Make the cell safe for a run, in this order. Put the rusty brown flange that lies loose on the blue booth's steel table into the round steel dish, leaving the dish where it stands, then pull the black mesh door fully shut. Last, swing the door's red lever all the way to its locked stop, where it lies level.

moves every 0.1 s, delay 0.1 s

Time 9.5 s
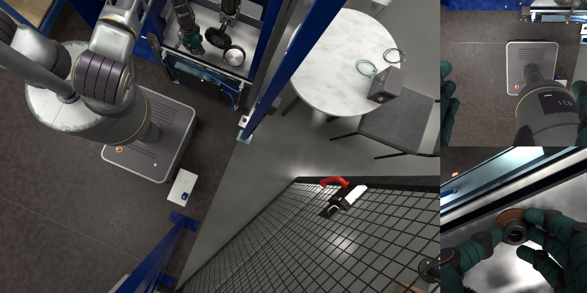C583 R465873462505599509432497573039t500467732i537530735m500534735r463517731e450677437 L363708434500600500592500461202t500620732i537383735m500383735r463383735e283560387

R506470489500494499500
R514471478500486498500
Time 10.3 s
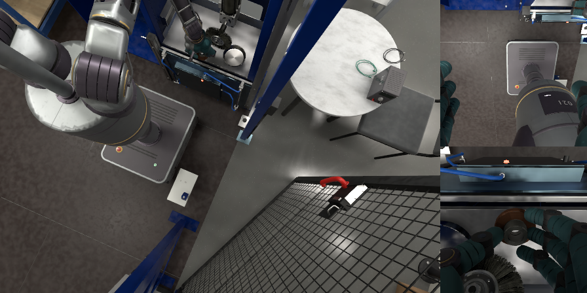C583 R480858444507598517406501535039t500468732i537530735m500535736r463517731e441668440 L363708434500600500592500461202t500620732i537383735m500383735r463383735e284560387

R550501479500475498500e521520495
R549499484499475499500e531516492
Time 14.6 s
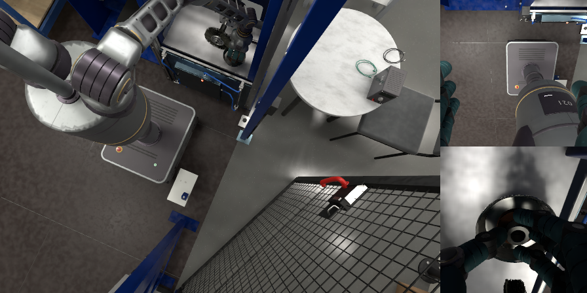C583 R532870450488599499473496404035t500474731i537512730m500538737r463511731e468706424 L363708434500600500592500461202t500620732i537383735m500383735r463383735e284560387

hold
hold
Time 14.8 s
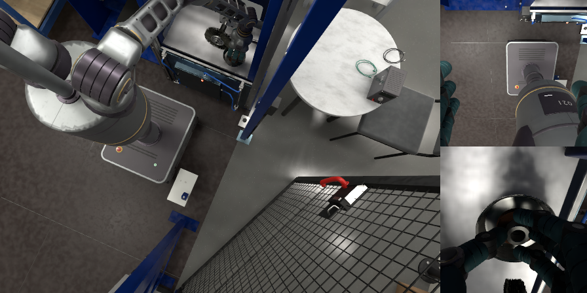C583 R532870450487599498473495404035t500474731i537512730m500538737r463511731e468706424 L364708434500600500592500461202t500620732i537383735m500383735r463383735e283560387

hold
R500499499500500500500
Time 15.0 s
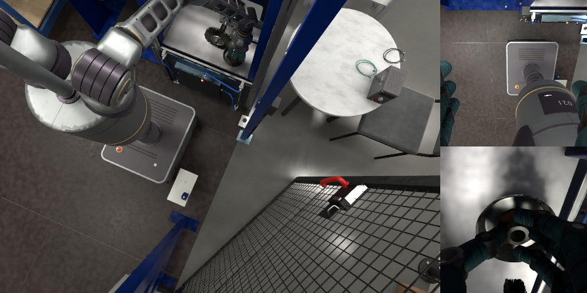C583 R532870450488599498473495404035t500474731i537512730m500538737r463511731e468706424 L364708434500600500592500461202t500620732i537383735m500383735r463383735e283560387

hold
hold
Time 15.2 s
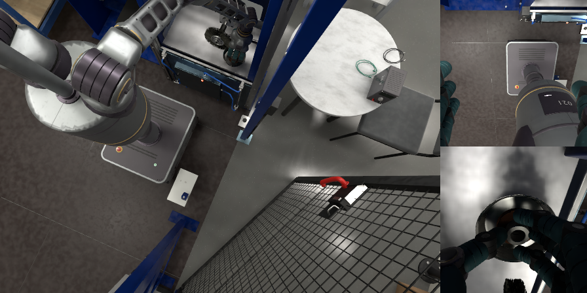C583 R532870450487599498473495404035t500474731i537512730m500538737r463511731e468706425 L364708434500600500592500461202t500620732i537383735m500383735r463383735e283560387

hold
R500500500t500515495m500479494
Rt500506498m500490498
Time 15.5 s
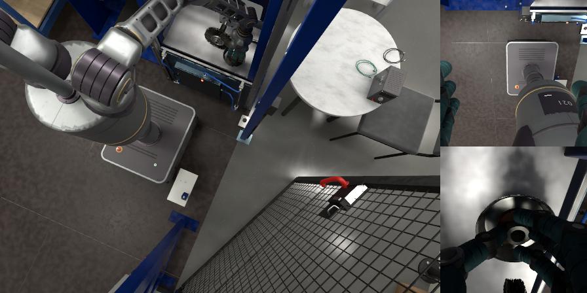C583 R532870450487599498473495404035t500474731i537512730m500538737r463511731e468706424 L364708434500600500592500461202t500620732i537383735m500383735r463383735e283560387

Rt500499500m500501500
R499500499i500502500r500502500
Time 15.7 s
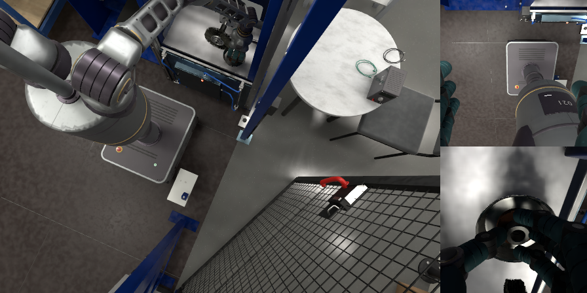C583 R532870450487599498473495404036t500474732i537512730m500538737r463511731e468706424 L364708434500600500592500461202t500620732i537383735m500383735r463383735e283560387

Rt500499499i500503500m500501499r500503500
Rt500498499i500503500m500502499r500503500
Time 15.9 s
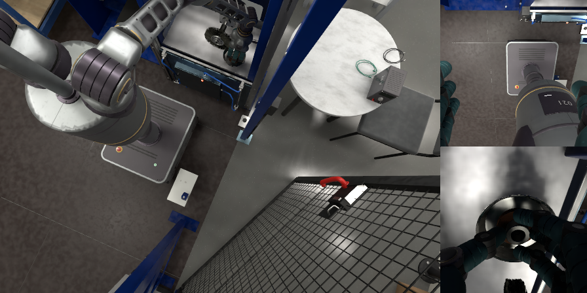C583 R532870450487599498473495404039t500472732i537512730m500540737r463512731e468706424 L363708434500600500592500461202t500620732i537383735m500383735r463383735e283560387

Rt500495500i500507501m500504500r500507501
Rt500488500i500518503m500507499r500519503
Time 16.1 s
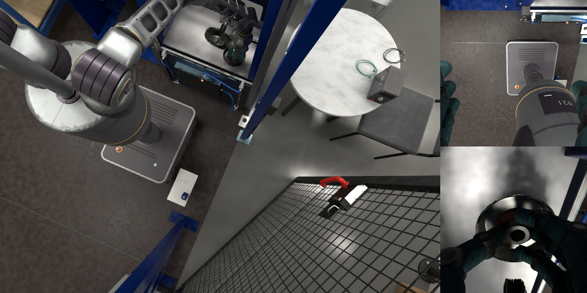C583 R532870450487599498473495404041t500471731i537514730m500541736r463514731e468706424 L364708434500600500592500461202t500620732i537383735m500383735r463383735e283560387

Rt500488500i500521503m500505499r500521503
Rt500492500i500516502m500501498r500516502
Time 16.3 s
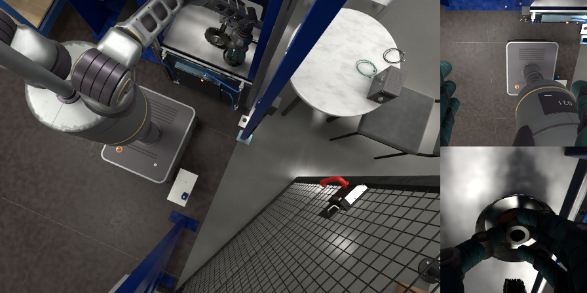C583 R532870450487599498473495404049t500467732i537521732m500544736r463521732e468706424 L363708434500600500592500461202t500620732i537383735m500383735r463383735e283560387

Ri500509501m500497499r500509501
Ri500504501m500495500
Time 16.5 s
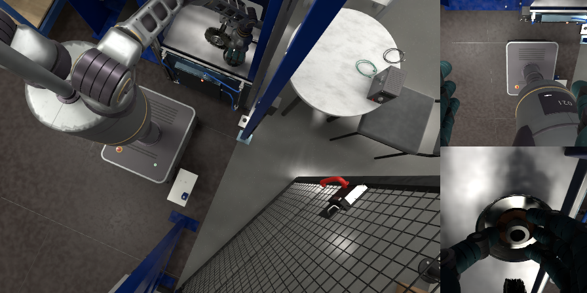C583 R531870450487599498473495404058t500460732i537534733m500546735r463534734e468706424 L363708434500600500592500461202t500620732i537383735m500383735r463383735e283560387

Rm500495500
R500499499502500499500m500496500
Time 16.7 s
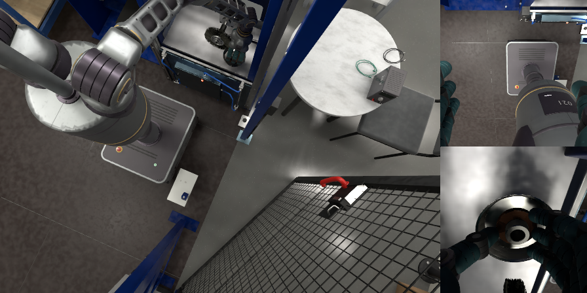C583 R532870450487599498473495404056t500459732i537538734m500543735r463538734e468706424 L364708434500600500592500461202t500620732i537383735m500383735r463383735e283560387

R500495497503500499500
R500486493503500499500
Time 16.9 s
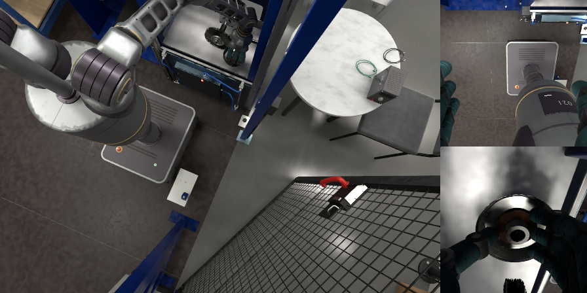C583 R532870450488599499473496404053t500459732i537538734m500541735r463538734e468705425 L364708434500600500592500461202t500620732i537383735m500383735r463383735e283560387

R499476490501501499500
R496475490499508496500
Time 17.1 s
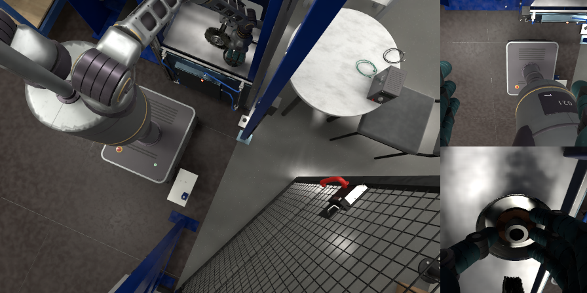C583 R532868449489599502473498404052t500459732i537538734m500540735r463538734e467701426 L364708434500600500592500461202t500620732i537383735m500383735r463383735e284560387

R493479490497515493500
R489484489495522491500
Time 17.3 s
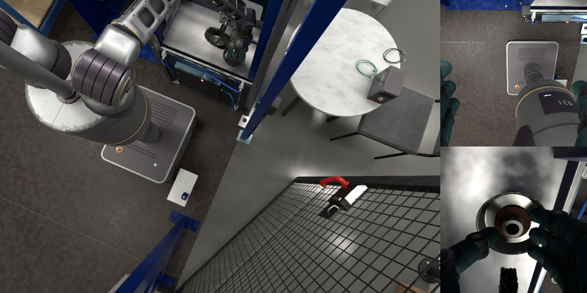C583 R531862447491600503469500405052t500459732i537538734m500540735r463538734e465694429 L364708434500600500592500461202t500620732i537383735m500383735r463383735e284560387

R488486489493526491500 L499500499
R487486487494528493500
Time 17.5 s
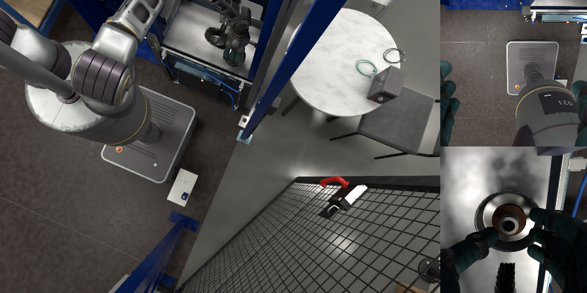C583 R530859444498600501455500411052t500459732i537538734m500540735r463538734e458690433 L363708434500600500592500461202t500620732i537383735m500383735r463383735e284560387

R488484484495529496500
R488481478497530498500e479488507
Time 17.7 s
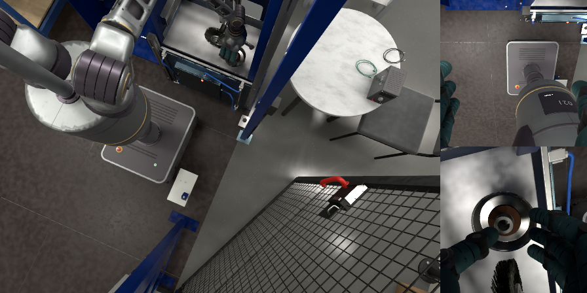C583 R527856442503600498438500421052t500459732i537538734m500540735r463538734e450687436 L363708434500600500592500460202t500620732i537383735m500383735r463383735e284560387

R488479474499530501500e488484505
R487477469501530502500e499476503
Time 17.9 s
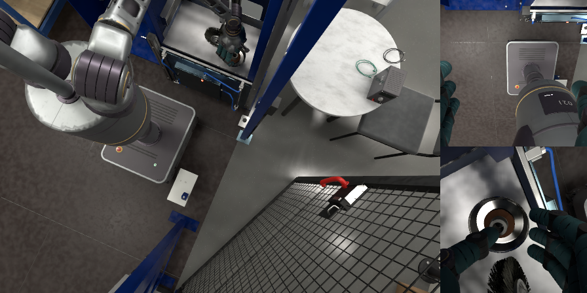C583 R525852438504600496423501436052t500459732i537538734m500540735r463538734e446684437 L363708434500600500592500460202t500620732i537383735m500383735r463383735e284560387

R488475467502530503500e507469501
R488473466503530502500e507467500 Le500500500
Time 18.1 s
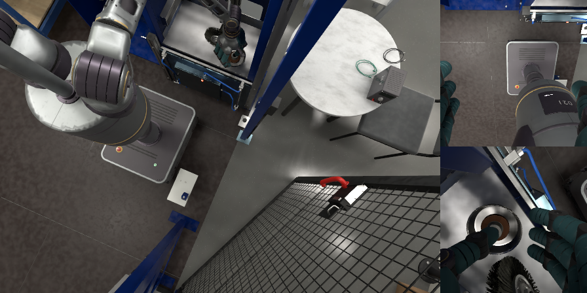C583 R522847432503600496411501454052t500459732i537538734m500540735r463538734e445679438 L363708434500600500592500461202t500620732i537383735m500383735r463383735e283560387

R488472466502530502500e506468499
R486471465501530502500e504468499
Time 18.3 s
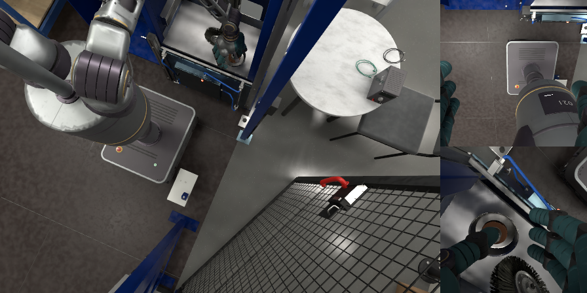C583 R520841425502600499403502474052t500459732i537538734m500540735r463538734e446671438 L363708434500600499592500461202t500620732i537383735m500383735r463383735e284559387

R487469467501530502500e504467498
R488469466500530502500e504467497
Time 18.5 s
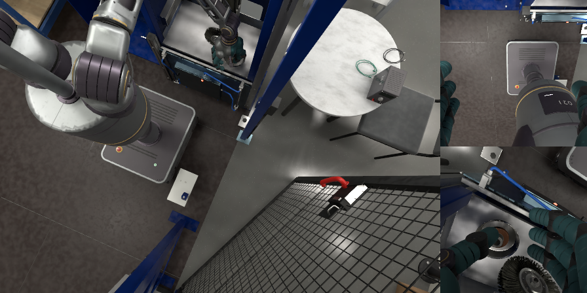C583 R517835419502600501400502496052t500459732i537538734m500540735r463538734e447664438 L363708434500600500592500461202t500620732i537383735m500383735r463383735e283560387

R490470466499530501500e504468496
R492468466498531501500e506467494
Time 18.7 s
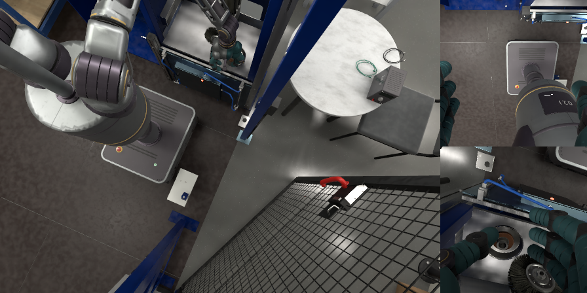C583 R514829412502600502401501517052t500459732i537538734m500540735r463538734e448657438 L363708434500600499592500460202t500620732i537383735m500383735r463383735e284560387

R493468466498530502500e508467493
R494470468498528502500
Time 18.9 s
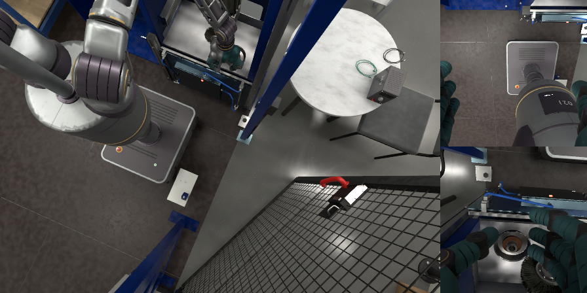C583 R512822405502600502408502538052t500459732i537538734m500540735r463538734e448650437 L363708434500600499592500460202t500620732i537383735m500383735r463383735e284559387

R495473471498526502500
R496480478498520502500
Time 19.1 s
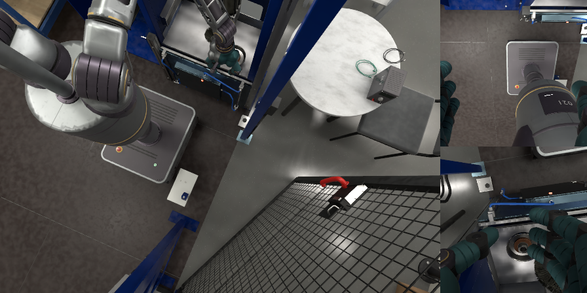C583 R511816399502600501417501556052t500459732i537538734m500540735r463538734e450643435 L363708434500600499592500460202t500620732i537383735m500383735r463383735e284560387

R498488485499513501500
R499495493499506501500
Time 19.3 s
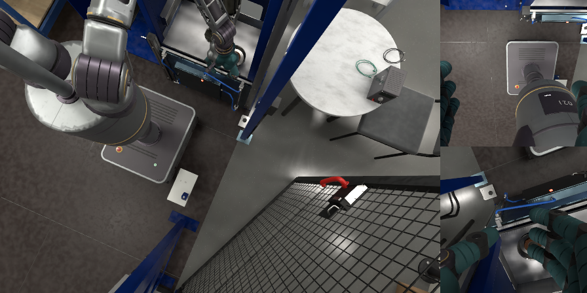C583 R510811394502600500427501569052t500459732i537538734m500540735r463538734e452637433 L363708434500600499592500461202t500620732i537383735m500383735r463383735e284559387

hold
hold
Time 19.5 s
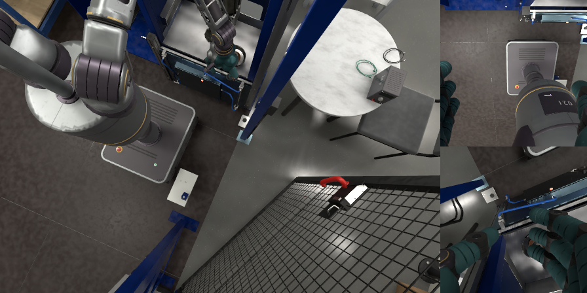C583 R510809392501600500431501573052t500459732i537538734m500540735r463538734e453636432 L363708434500600500592500461202t500620732i537383735m500383735r463383735e284560387

hold
R502504492e501507502
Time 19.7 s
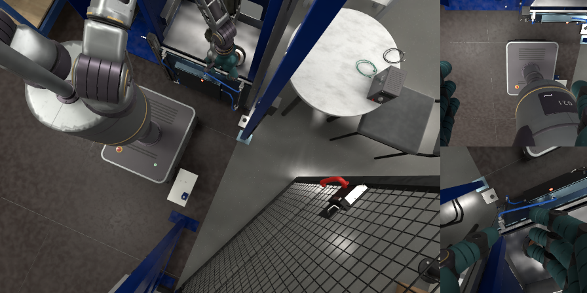C583 R510809392501600499431501573052t500459732i537538734m500540735r463538734e453636432 L363708434500600500592500461202t500620732i537383735m500383735r463383735e284560387

R504509483500500499500
R507516467501501497500
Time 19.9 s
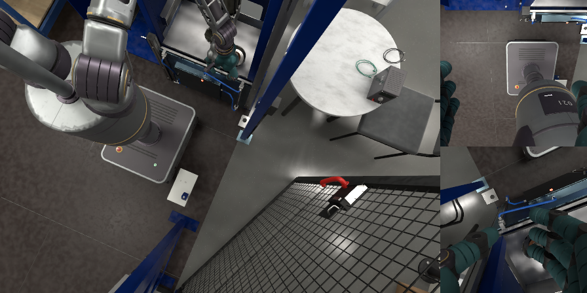C583 R510810391501600499431501573052t500459732i537538734m500540735r463538734e453637433 L363708434500600500592500460202t500620732i537383735m500383735r463383735e283560387

R510521454502502495500t500499500i500501500r500501500e519535502
R512522441503504491500e515553504
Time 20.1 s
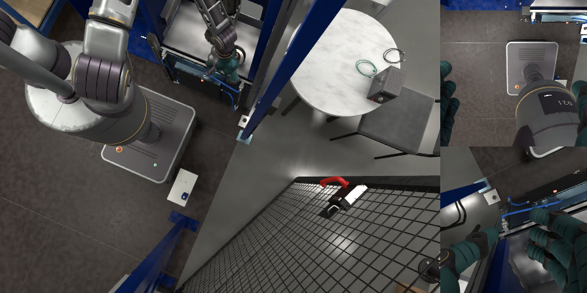C583 R511812386502600499431502573052t500459732i537538734m500540735r463538734e456641433 L363708434500600500592500460202t500620732i537383735m500383735r463383735e283560387

R514520435504505488500e511564505
R515517431505506484500e509574502 Le503499500
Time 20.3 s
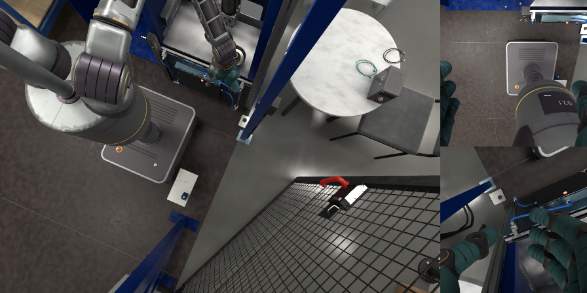C583 R514817375507600501433504574053t500458732i537539734m500540735r463539734e460650433 L363708434500600500592500461202t500620732i537383735m500383735r463383735e283560387

R518514431505507482500e511579497
R521510431505508480500e513584489
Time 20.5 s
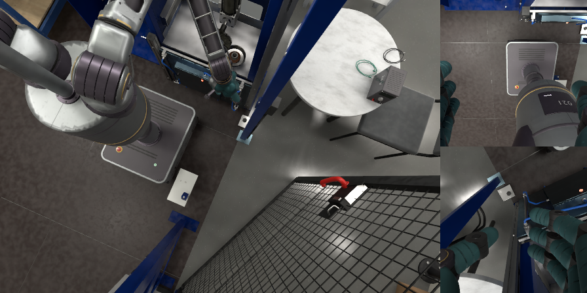C583 R517820362516599504437508577053t500458732i537539734m500540735r463539734e462664434 L363708434500600500592500461202t500620732i537383735m500383735r463383735e283560387

R523507432505508479500i500501500r500501500
R525504432505508478500
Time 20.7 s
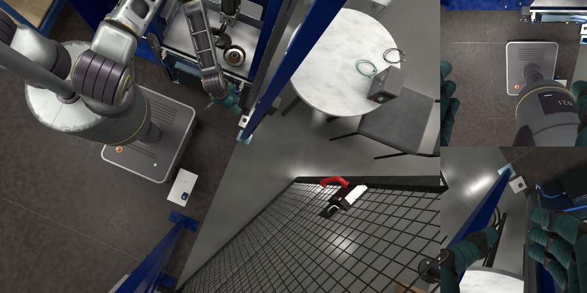C583 R522822349529596506443512581053t500458732i537539734m500540735r463539734e466680432 L363708434500600500592500461202t500620732i537383735m500383735r463383735e283560387

R527502434505508478500
R530500436506508478500e531568459
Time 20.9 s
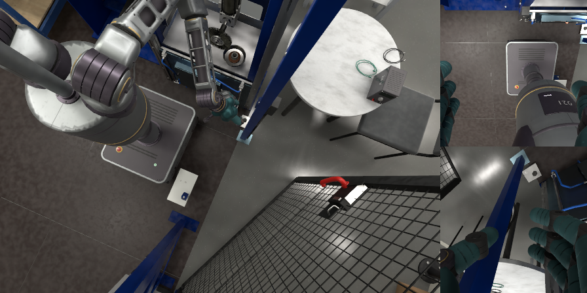C583 R527823335543590507450517585053t500458732i537540734m500540735r463540734e471695426 L363708434500600500592499460202t500620732i537383735m500383735r463383735e283560387

R532498438506508478500e532561454
R535496440506508479500e533552451
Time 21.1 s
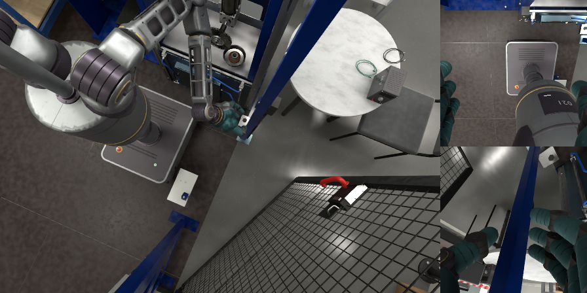C583 R534822323555583508457520588053t500458732i537540734m500540735r463540734e478708418 L363708434501600500592499461202t500620732i537383735m500383735r463383735e283560387

R538494442505508479500t500499500m500501500
R541492444505508480500
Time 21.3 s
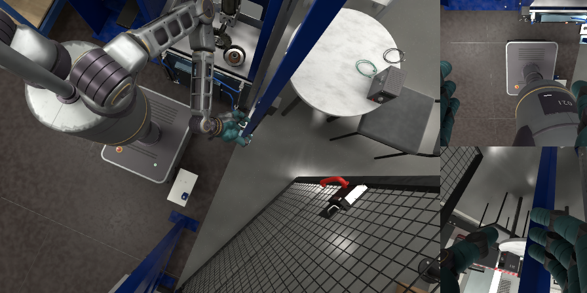C583 R541821311567574508465522591053t500458732i537540734m500540735r463540734e485719408 L363708434501600500592499461202t500620732i537383735m500383735r463383735e283560387

R543491447505508480500
R546489449504508481500
